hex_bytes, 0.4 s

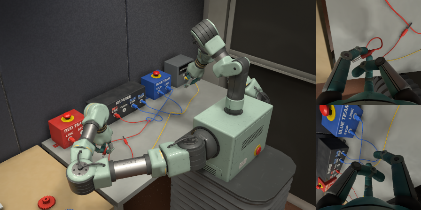R 161 857 1615, -36 87 35, 63 50 -59, 33, tips 0 28 102, 20 11 146, -19 12 147. L -222 933 1138, 2 96 27, 8 -27 96, 19, tips 0 -28 101, 12 -3 147, -12 -4 147. Base. Camera 1027, 0 53 85, 100 -1 0

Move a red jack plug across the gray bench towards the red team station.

800800800800800800C4A8008008008008008008008008009177EC9DD88E7B88F0F7E800800800800800800800800800800800800
